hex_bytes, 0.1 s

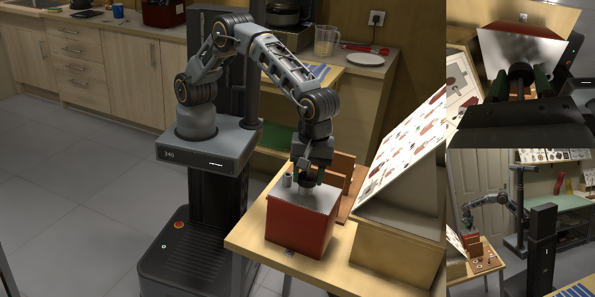R 214 545 791, 0 100 0, -98 0 21, 45. Base. Camera 748, 1 51 86, 100 -1 0

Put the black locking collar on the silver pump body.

7FC80E8038017FEACBA07800800800
